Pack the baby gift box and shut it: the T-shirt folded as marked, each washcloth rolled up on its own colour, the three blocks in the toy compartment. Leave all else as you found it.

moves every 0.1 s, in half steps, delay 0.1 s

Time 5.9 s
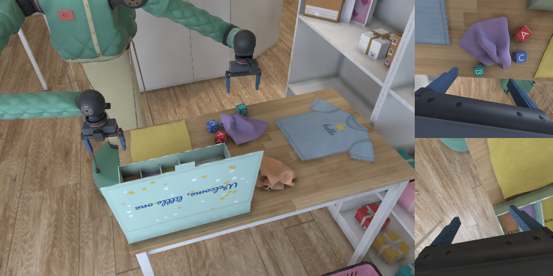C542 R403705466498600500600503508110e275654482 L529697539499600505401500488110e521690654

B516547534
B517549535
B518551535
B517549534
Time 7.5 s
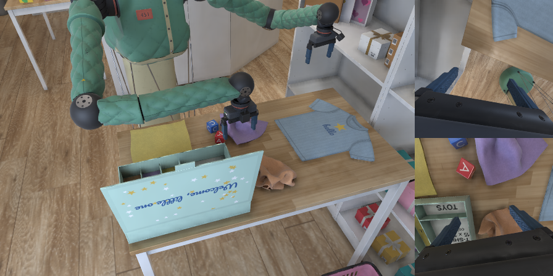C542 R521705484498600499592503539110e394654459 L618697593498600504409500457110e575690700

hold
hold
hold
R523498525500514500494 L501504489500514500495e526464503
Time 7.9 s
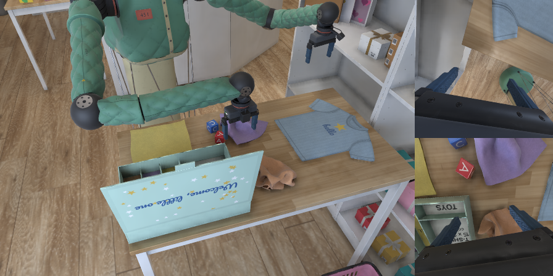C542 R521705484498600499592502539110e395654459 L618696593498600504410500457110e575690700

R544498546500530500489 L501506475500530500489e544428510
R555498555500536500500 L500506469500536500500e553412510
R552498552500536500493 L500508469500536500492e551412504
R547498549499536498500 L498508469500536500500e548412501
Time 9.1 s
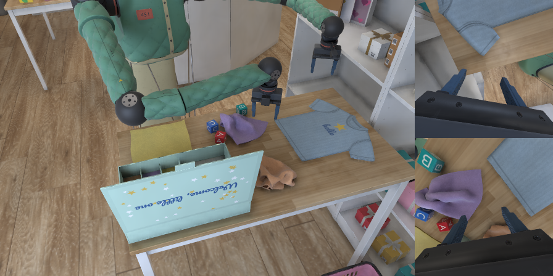C542 R550707508497600500595503470077e426663472 L620705576501600505404500526076e594655699

R534504538500536500495 L499514482498534501494
R531504535499536498500 L498514484500534500500
R530504533499534498494 L498514484499536498494
R528504532500534500500e542522538 L498516486498534499500
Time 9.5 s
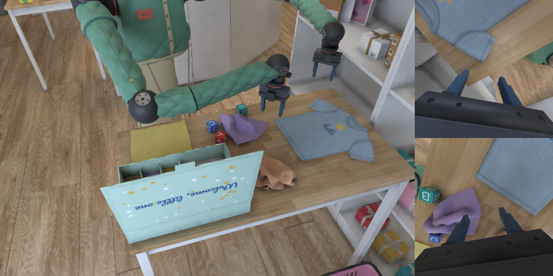C542 R558708515497600501583503445066e435666478 L621709572502600504414499551065e598649696

R528504532500536500494 L498518486498534501495
R527508530499536498500 L497518488500536500500
R526510526499534498495 L497518490500536500494
R526516526500534500500 L497520490500536500500
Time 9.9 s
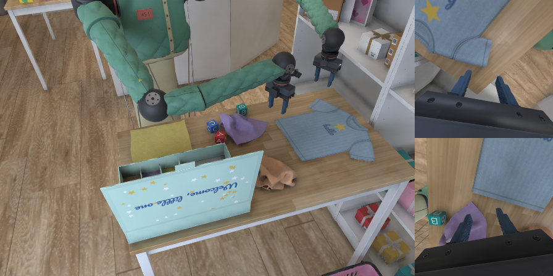C542 R564710521498600502566503425054e441670485 L621714568503600503430500572054e601642692

R524522526500534500494 L498520492500534500495
R520524526500534500500 L500520494498534501500
R517526522498534499495 L498520492498534501494
R514528519498534499500e523528537 L498520494499536498500
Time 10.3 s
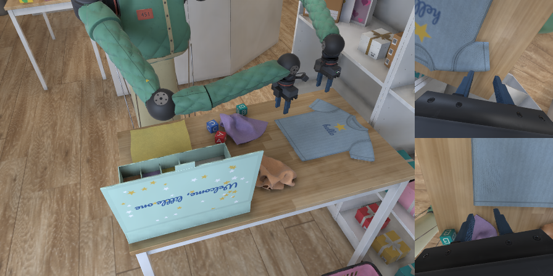C542 R569715525498600502544503410043e447674491 L621719565503600503452499588043e604638688

R510526512500532500500 L498522494499534498500
R504526507500520500500 L499526496500520500500
R503526503 L499528498
R499528502 L499526498
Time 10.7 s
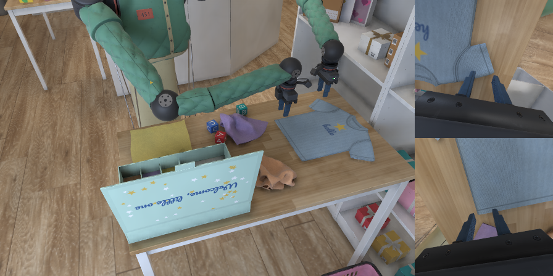C542 R571722528498600502524502403038e449680496 L621725563504600502472499596037e603644686

R497528503 L497524497
R496518501 L496514499
hold
hold
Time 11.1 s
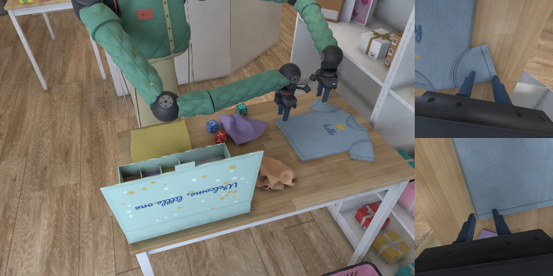C542 R572728528498600502524502403038e448682497 L621731562504600502473499596037e602650685

L499496502
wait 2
R499494502 L497494503
R497492503 L497492505
hold
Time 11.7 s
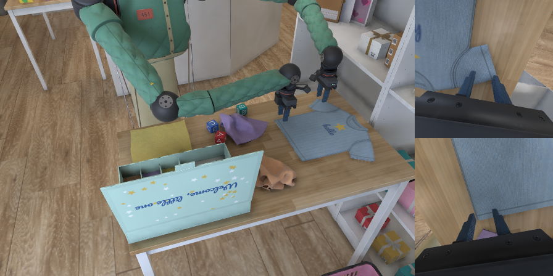C542 R572727528498600502524502403038e448681497 L621731562504600502472499596037e602650685

hold
R498500501 L499498502
R499510496 L500508500
R498518492 L501518498
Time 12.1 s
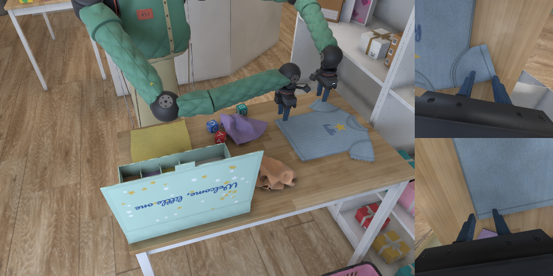C542 R572727528498600502524502403038e448681497 L621731562504600502472499596037e602650686

R497520490 L501520496
R498518492 L501514496
R497514497 L500510500
R498510501 L499508502
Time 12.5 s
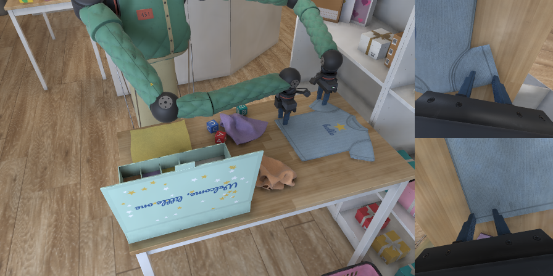C542 R572732526498600502524502403038e448683497 L622735561504600502472499596037e601654684

R499506502 L497506503
R498504501 L498502501
L498500501
hold
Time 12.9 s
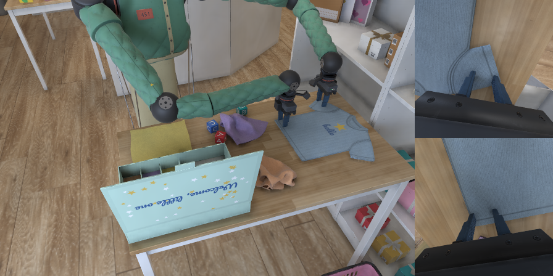C542 R572734526498600502524502403038e448683498 L622737561504600502472499596037e601656684

hold
hold
R497498503 L499498502
R497500503
L499500502
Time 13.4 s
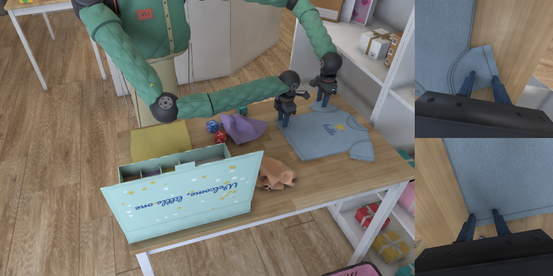C542 R572734526499600502524502403038e448683498 L622738561504600502472500596037e601656684

R498502501 L498502501
hold
hold
R498502501502500499493 L499500502500498500494
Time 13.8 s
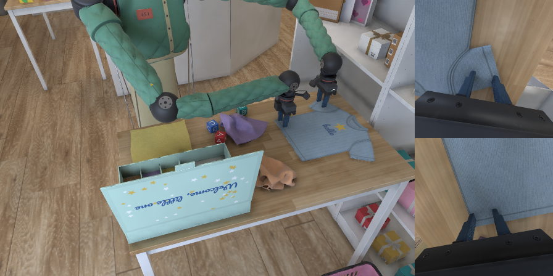C542 R572735526499600502524502403038e448683498 L622738561504600502472500596037e601657684

hold
hold
hold
hold
hold
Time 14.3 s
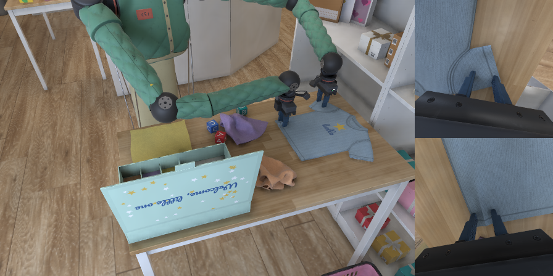C542 R572735526499600502524503403031e447683498 L622738561504600502472500596037e601657684

hold
R496502501500500500505 L497500503
R496502501500500500496 L497500503499500498495
hold
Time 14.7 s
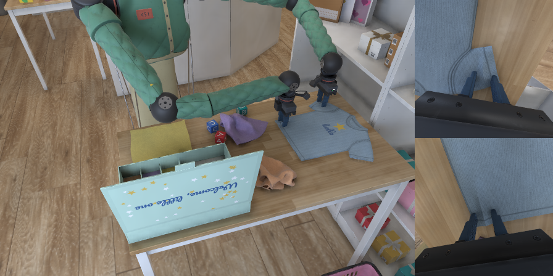C542 R572735526499600502524502403031e447683498 L622738561504600502472500596027e601657684

hold
hold
R496502501500500500495 L497500503500500500495
hold
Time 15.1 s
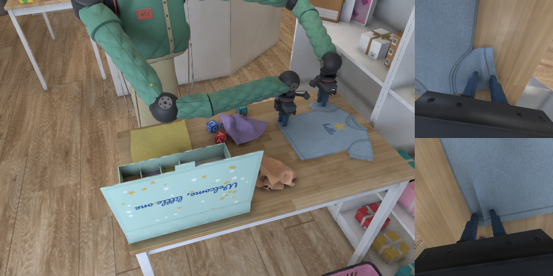C542 R572735526499600502524502403023e447683498 L622738561505600501472500596022e601656684

hold
R496502501500500500495 L498500501500500500496
hold
hold
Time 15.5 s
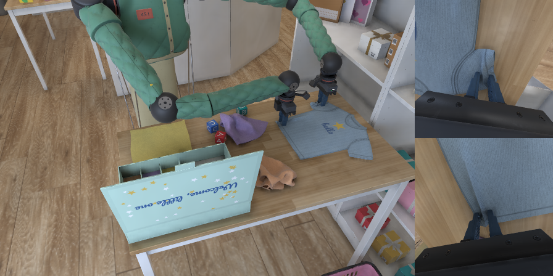C542 R572735526499600502524502403018e447683498 L622738561504600501472500596018e601657684

R496502501501500502495 L497500503500500500494
hold
hold
R496502501500500500495 L497500503500500500497
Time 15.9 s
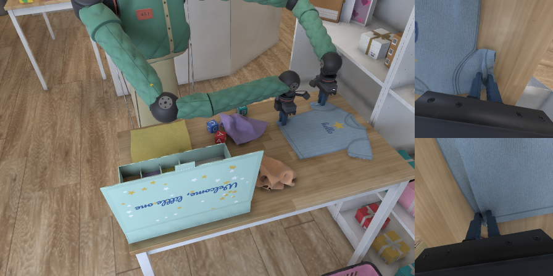C542 R572735526499600502524502403014e448683498 L622738561504600501472500596012e601657684

L497500503500500500497
R496502501500500500497 L499500502500500500497
hold
hold
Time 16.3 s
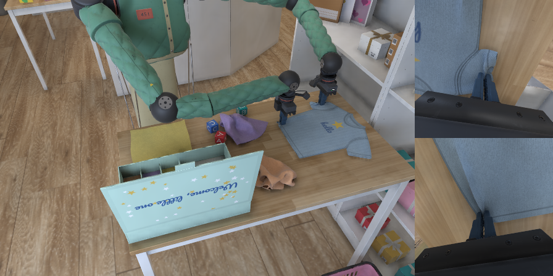C542 R572734526499600502524502403004e447683498 L622738561504600501472500596004e601657684

hold
hold
R496502501500500500490
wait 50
R496498501 L498490501
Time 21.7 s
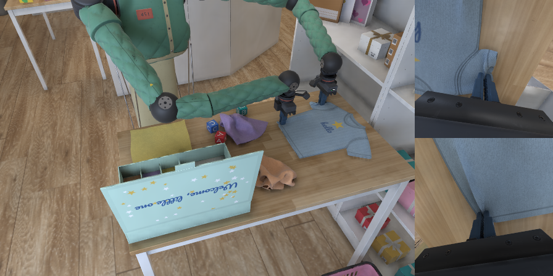C542 R572734526499600502524502403004e447683498 L622738561504600501472500596004e601657684

R497494503 L498480501
R497488503e509502510 L498470501
R495480504 L496464501
R495476505 L496458501
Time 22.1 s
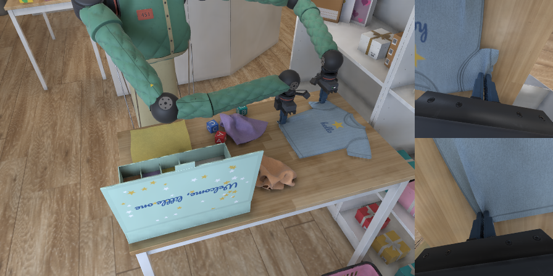C542 R572733526499600502524502403003e447684498 L623734561504600501472500596004e602655684

R495472505 L497454503
R494468508 L497448503
R494464510 L495444504
R494454516 L495436505e506476500
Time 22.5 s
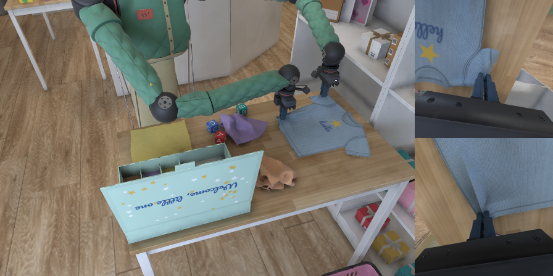C542 R571727528499600502524502403003e448681497 L622723561504600501472500596004e604646685

R493444521 L496426507e507468502
R489440522 L497420511e507456504
R489436522e519464493 L497418513e504462505
R491434521e522444483 L494416514e498494509
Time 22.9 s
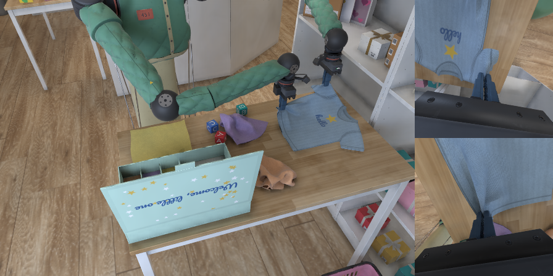C542 R570716532499600502524502403003e449679495 L622709561504600501472500596004e605635686

R494432524e525430478 L493414512e494508508
R492434525e524430481 L493418510e497508505
R491432526e522426483 L492420508e502494499
R489434522e520428484 L490422509e503488497
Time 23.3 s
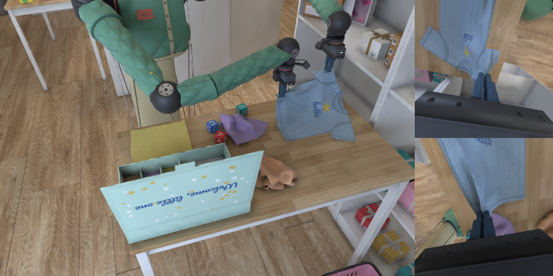C542 R569702537499600502524502403003e451666490 L621692563504600501472500596004e604636689

R489438520e519448493 L490428509e503486497
R491440519e518456497 L491430511e505484495
R491440521e519438495 L493430510e505478495
R491440521e520440497 L493434510e505480495
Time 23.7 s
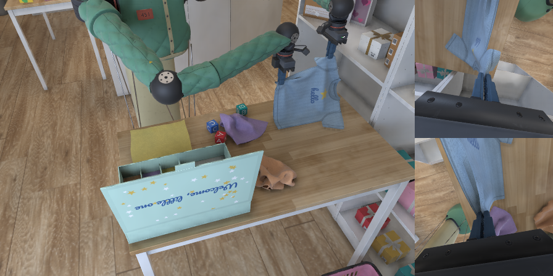C542 R567690541499600502524502403003e454652486 L620677565504600501472500596004e604638689

R491438519e517454501 L493434510e507476494
R491440521e516442500 L493436512e507474494
R491438519e519434501 L495434512
R491438519e516452504 L494434510
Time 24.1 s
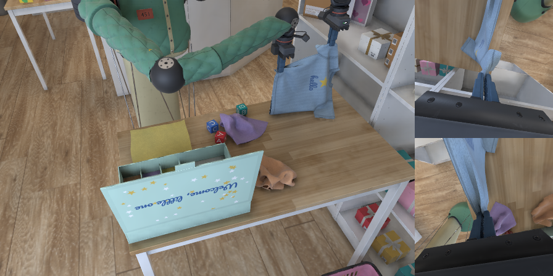C542 R566677545499600502524502403003e456639484 L619663567504600501472500596004e604637689

R489440520e517464508 L494436510
R489438522e519438507 L494436510
R491440521e514432504 L493440512
R491438521e512448507 L492440515
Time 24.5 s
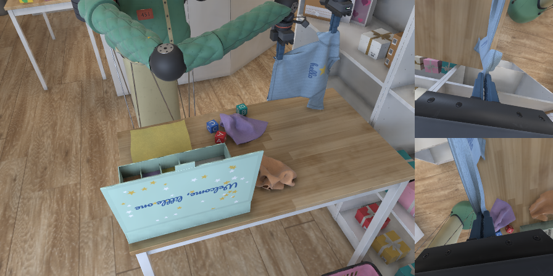C542 R564664549499600502524502403003e458627483 L619650568504600501472500596004e605633688

R491444519 L491444513
R493464512 L494464508
L497486503
hold
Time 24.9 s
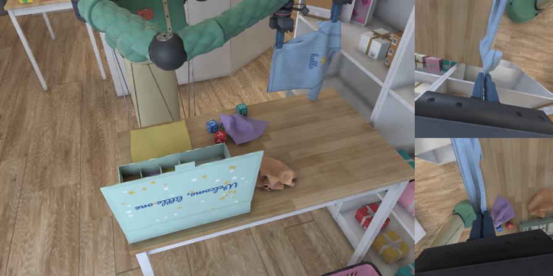C542 R563656552499600502524502403003e459618484 L618641571504600501472500596004e605631687

R498496501
hold
hold
L493494504
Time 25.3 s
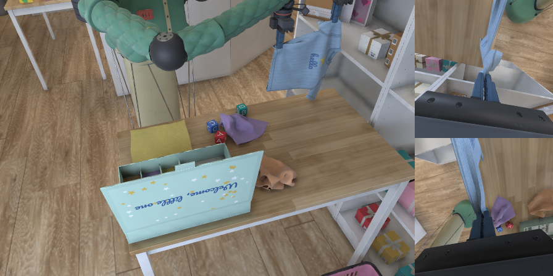C542 R564656552499600502524502403003e459618484 L618641570504600502472500596004e606631687

R495496504 L492494502
hold
hold
hold
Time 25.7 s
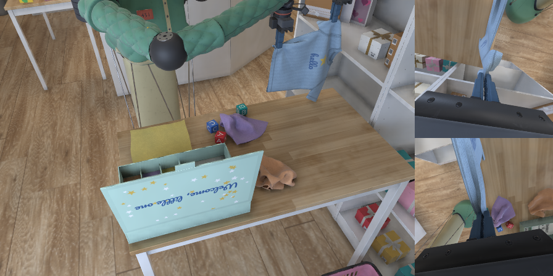C542 R563655552499600502524502403003e459618484 L618641570504600501472500596004e606631687

hold
hold
hold
hold
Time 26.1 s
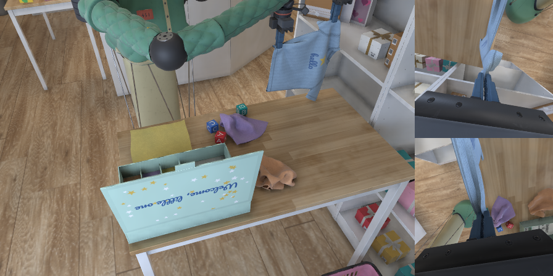C542 R563656552499600502524502403003e459618484 L618641570504600501472500596004e606631687

hold
hold
hold
hold
hold
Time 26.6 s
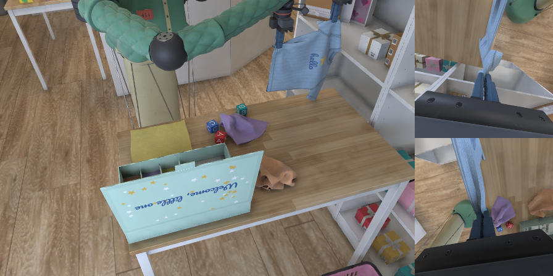C542 R563655552499600502524502403003e459618484 L618641570504600501472500596004e606631687

hold
hold
hold
hold
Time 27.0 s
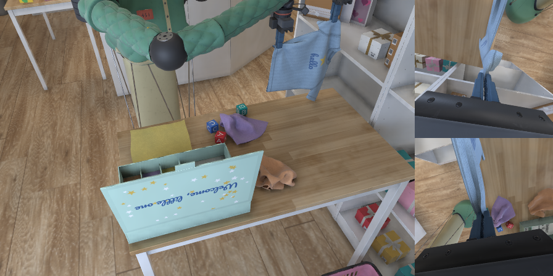C542 R563655552499600502524502403003e459618484 L618641570504600501472500596004e606631687

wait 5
R496498501
Re508504506 L496498501e500488500
Re508500506 Le499486502
R496498501e508496506 Le497482505
Re506494507 Le497482505
Re506490507 Le497480503
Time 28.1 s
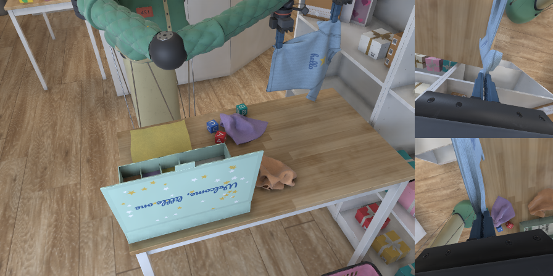C542 R563656552499600502524502403003e459617484 L618641570504600501472500596004e605630688

Re506488507 Le497478503
Re507486509 Le495474505
Re507486509 Le495474505
Re507486509 Le497474505
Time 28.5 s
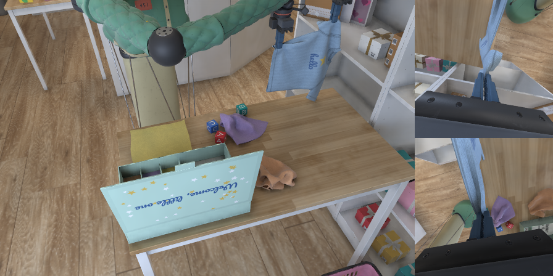C542 R563656552499600502524502403003e458613483 L618641570504600501472500596004e604627689

Re507488509 Le497474505
R496496501e507492509 Le499476502
Re509496510 L496492501
hold
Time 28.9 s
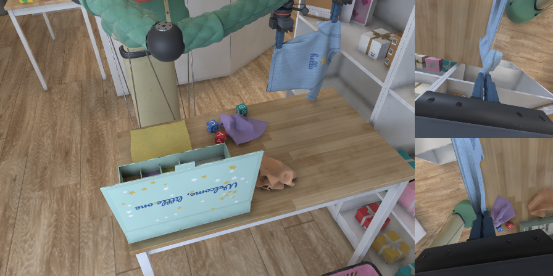C542 R563656552499600502524502403003e458609483 L618641570504600501472500596004e603624690

hold
hold
hold
hold
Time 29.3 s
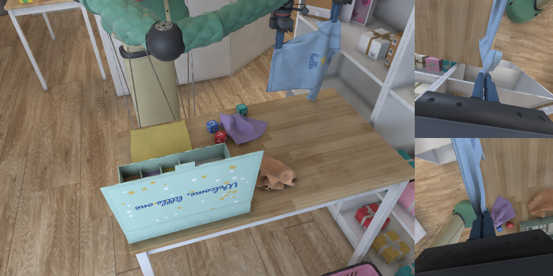C542 R563656552499600502524502403003e458609484 L618641570504600501472500596004e602623690

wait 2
L497496503
Le500510494
Le500524485
Le500528484
Le499532482
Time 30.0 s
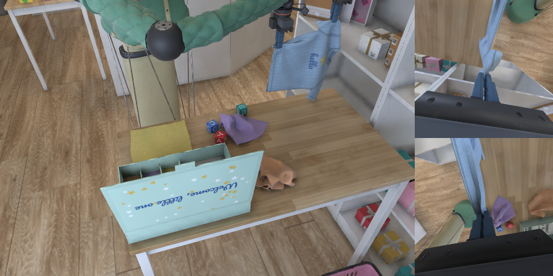C542 R563656552499600502524502403003e458609483 L618641571504600501472500596004e602627689

Le498536480
Le499528482
hold
hold
